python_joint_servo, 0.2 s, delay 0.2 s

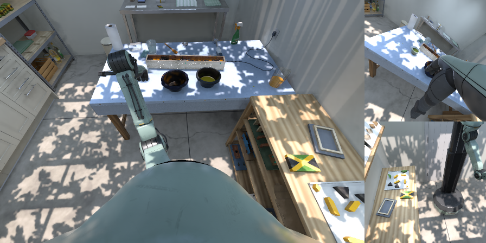R joints -24 38 105 -15 -108 15, 676 232 292, 0 0 -100, 100 0 0, 115, tips 19 -13 148, 27 125 149, 5 126 150, -16 126 145. Torso joints 705. Base. Head 0 56. Camera 101 0 823, 56 0 -83, 0 -100 0
arm.servo_j([-0.421, 0.665, 1.825, -0.262, -1.877, 0.263])
arm.gripper.move(0.115)
arm.move_thumb(0.019, -0.013, 0.148)
arm.move_index(0.027, 0.125, 0.149)
arm.move_middle(0.005, 0.126, 0.150)
arm.move_ring(-0.016, 0.126, 0.145)
torso.move(0.705)
base.move(0.000, 0.000, 0.000)
head.move(-0.002, 0.977)

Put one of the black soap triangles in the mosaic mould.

arm.servo_j([-0.420, 0.665, 1.825, -0.260, -1.877, 0.263])
base.move(0.012, 0.000, -0.049)
head.move(0.001, 0.978)
